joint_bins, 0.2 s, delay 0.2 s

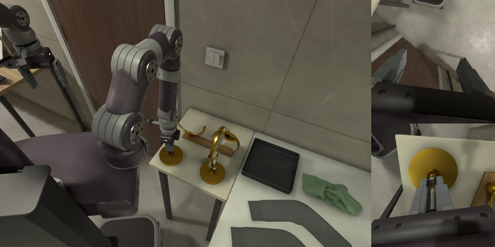R joints 30 44 38 111 0 -13 79, 273 -311 76, 0 0 -100, 94 -33 0, 15. L joints -19 -9 25 109 0 55 19, 337 93 419, 0 0 -100, 0 100 0, 94. Torso joints 846. Base. Camera -332 -322 891, 67 -7 -74, -10 -100 0

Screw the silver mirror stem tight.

128 130 125 129 128 129 217 0 128 128 129 127 128 128 128 255 128 128 128 128
